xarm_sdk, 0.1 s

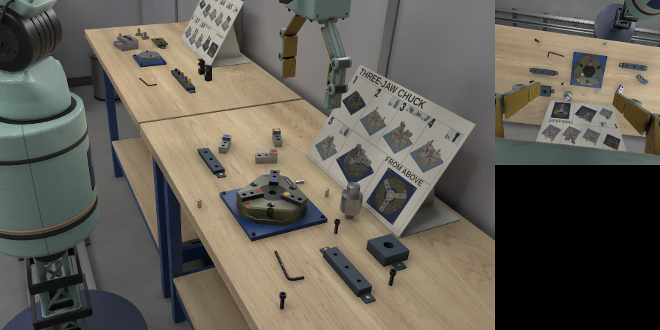R 566 -375 327, 0 0 -100, 0 100 0, 176. Base. Camera 47 -1235 717, 35 79 -50, 92 -39 3
arm.set_servo_cartesian([566.1, -375.3, 326.7, -179.8, 0.0, -180.0])
arm.set_gripper_position(850)
base.move(0.0, 0.0, 0.0)

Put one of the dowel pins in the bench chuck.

arm.set_servo_cartesian([565.8, -376.2, 326.6, -180.0, 0.0, -180.0])
base.move(-1.0, 43.5, -0.1)
